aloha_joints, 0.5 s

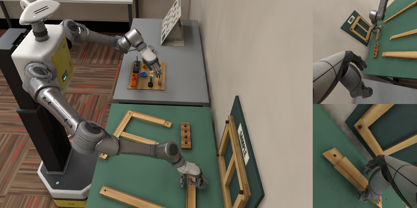R joints 65 59 -93 69 41 -37 59, 802 -501 27, 4 -31 -95, 100 -6 6, 63, tips 12 11 134, 26 91 136, 7 91 135, -11 43 71. L joints 42 40 -34 133 41 -86 16, 597 114 218, 30 7 -95, -62 77 -14, 64, tips 12 -11 134, 26 -91 136, 7 -90 135, -11 -43 71. Torso joints 730. Base. Camera 656 -1121 1137, -3 72 -69, 100 4 1
[0.734, 0.707, -0.586, 2.314, 0.715, -1.499, 0.276, 0.61, 0.012, -0.011, 0.134, 0.026, -0.091, 0.136, 0.007, -0.090, 0.135, -0.011, -0.043, 0.071, 1.128, 1.028, -1.619, 1.199, 0.712, -0.645, 1.032, 0.61, 0.012, 0.011, 0.134, 0.026, 0.091, 0.136, 0.007, 0.091, 0.135, -0.011, 0.043, 0.071, 0.730, 0.000, 0.000, 0.000]

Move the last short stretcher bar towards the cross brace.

[0.734, 0.707, -0.586, 2.314, 0.716, -1.499, 0.277, 0.61, 0.012, -0.011, 0.134, 0.026, -0.091, 0.136, 0.007, -0.091, 0.135, -0.011, -0.044, 0.071, 1.112, 1.018, -1.614, 1.184, 0.695, -0.635, 1.041, 0.61, 0.013, 0.011, 0.134, 0.025, 0.090, 0.136, 0.007, 0.091, 0.135, -0.011, 0.043, 0.071, 0.730, 0.000, 0.000, 0.000]
